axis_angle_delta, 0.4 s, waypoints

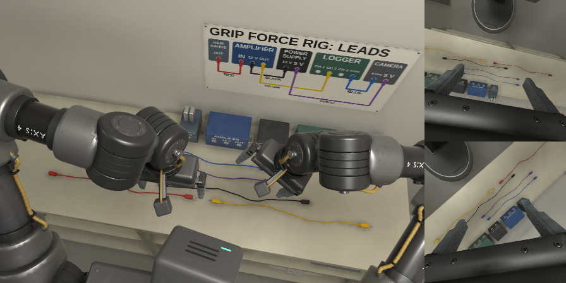R 391 -90 478, 12 34 -93, 39 85 36, 110. L 304 89 547, 0 0 -100, 0 100 0, 110. Base. Camera 57 -42 1235, 47 9 -88, 18 -98 -1

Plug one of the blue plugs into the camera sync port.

right position: 3.7 6.4 0.4; rotation: 0.68 0.23 -0.69 38.1
left position: 0.0 0.0 0.0
base: 0.0 0.0 0.0
